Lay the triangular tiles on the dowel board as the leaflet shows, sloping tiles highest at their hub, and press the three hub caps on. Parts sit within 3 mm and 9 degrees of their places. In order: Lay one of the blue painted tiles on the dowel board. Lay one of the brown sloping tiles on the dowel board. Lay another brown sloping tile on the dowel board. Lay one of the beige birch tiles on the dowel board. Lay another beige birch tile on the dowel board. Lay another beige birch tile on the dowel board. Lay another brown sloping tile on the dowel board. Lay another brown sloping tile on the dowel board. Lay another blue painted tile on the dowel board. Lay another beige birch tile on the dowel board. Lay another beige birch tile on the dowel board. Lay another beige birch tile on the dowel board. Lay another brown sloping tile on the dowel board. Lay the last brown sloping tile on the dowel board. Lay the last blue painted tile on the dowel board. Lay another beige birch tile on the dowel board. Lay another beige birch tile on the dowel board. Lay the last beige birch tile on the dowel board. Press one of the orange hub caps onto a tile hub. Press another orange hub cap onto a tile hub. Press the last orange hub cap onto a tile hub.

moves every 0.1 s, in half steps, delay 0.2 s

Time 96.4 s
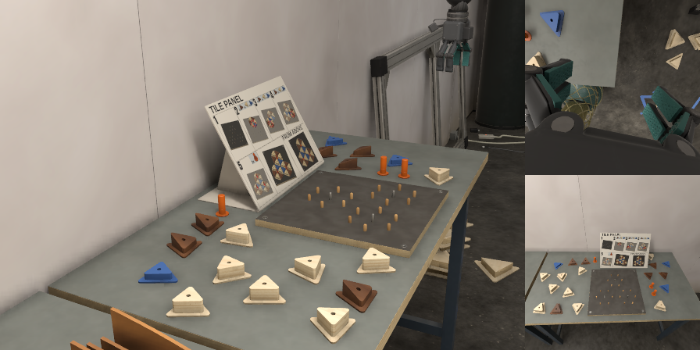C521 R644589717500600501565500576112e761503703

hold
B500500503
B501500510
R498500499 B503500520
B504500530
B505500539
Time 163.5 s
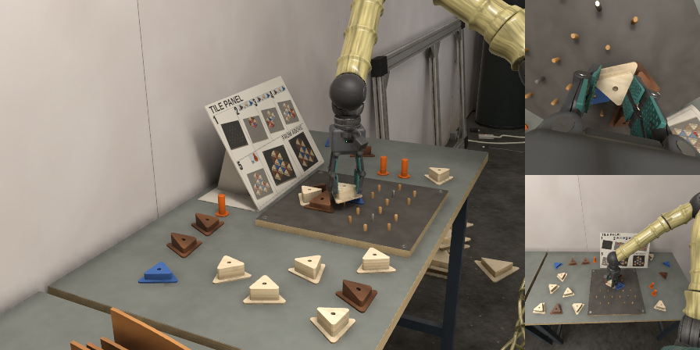C521 R545636593500600500400500496046e586502676

hold
R500498497
hold
R500500497
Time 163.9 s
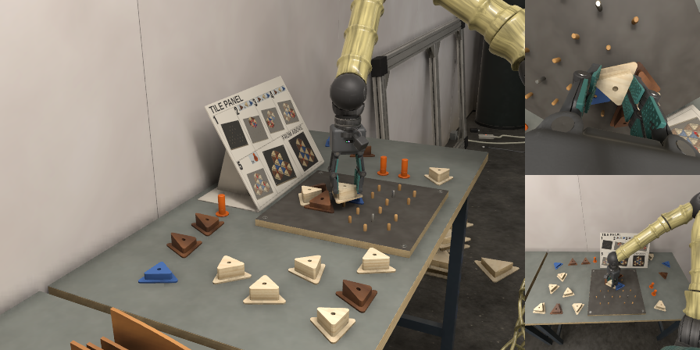C521 R545636593500600500400500496046e586502676

hold
hold
hold
R502502501
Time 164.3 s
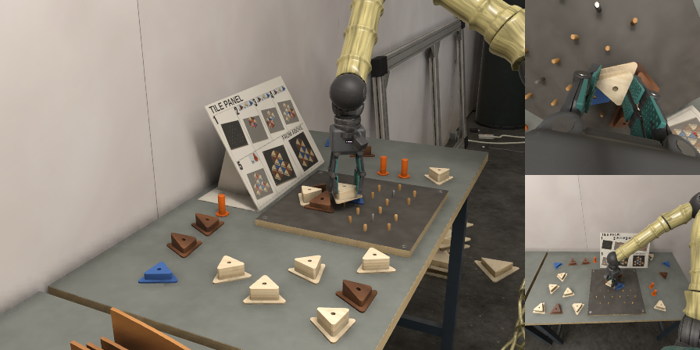C521 R544636593500600500400500496046e585502675

R500508503
R500514503
R502516501
R500516500
R501516498
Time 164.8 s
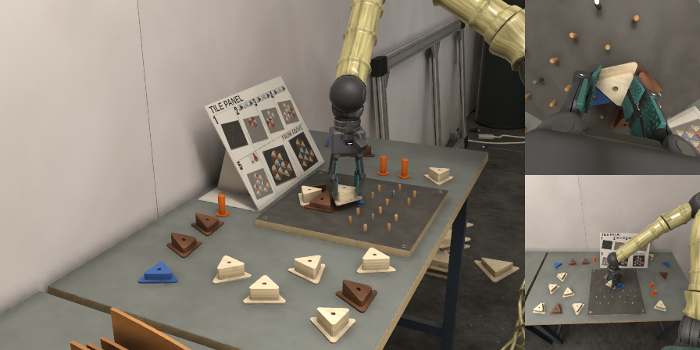C521 R544638593500600500400500496046e584503675

R501514498e491510499
R501512498
R500506500
hold
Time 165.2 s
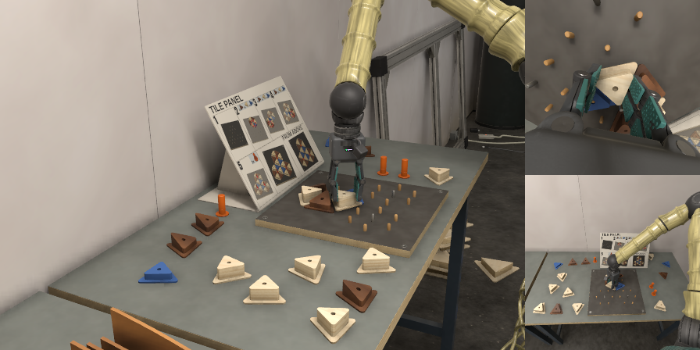C521 R544642593500600500400500496046e582504674

hold
R501500498500500500510
R501500498500500500508
hold
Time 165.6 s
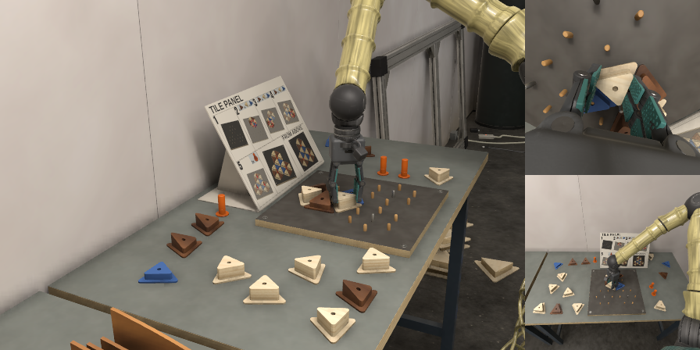C521 R544642593500600500400500496051e582504674

hold
hold
R500500500
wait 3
R500474497
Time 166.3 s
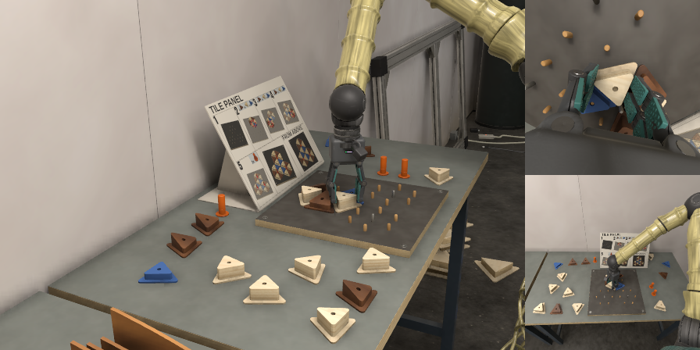C521 R544643593500600500400500496054e582504674

R494450491500502500512
R473444469500504500500e505480486
R450454442500506500500e479486458
R433472425500508500500e459490434
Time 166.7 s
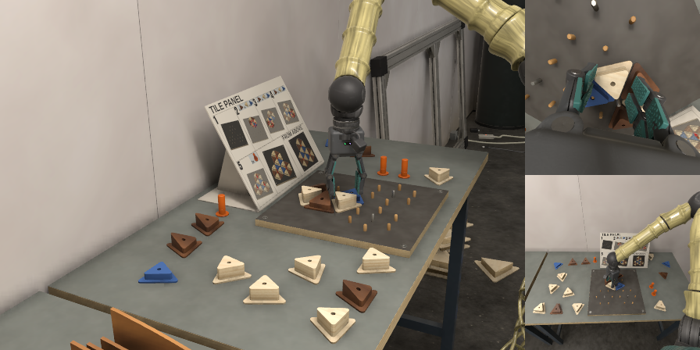C521 R540633588499600500400499498066e584501673

R428486422500508500500e449496420
R429494420500508500500e448504419
R429498420500508500500e449510420
R429500420499506502500e452512419
